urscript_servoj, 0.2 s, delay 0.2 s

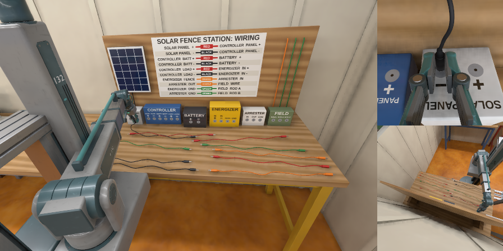R joints -104 91 100 100 -6 -70 15, -109 726 59, 0 37 -93, -100 -1 -1, 11. Torso joints 630. Base. Camera 401 -263 673, -13 83 -54, 99 12 -5
servoj([-1.8149, 1.5859, 0.100, 0.100, -0.1003, -1.2155, 0.2550])
rq_move(225)
set_torso([0.630])
set_base([0.000, 0.000, 0.0000])

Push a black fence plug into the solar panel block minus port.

servoj([-1.8106, 1.5833, 0.107, 0.107, -0.0972, -1.2093, 0.2482])
rq_move(254)
set_base([0.000, 0.000, 0.0001])
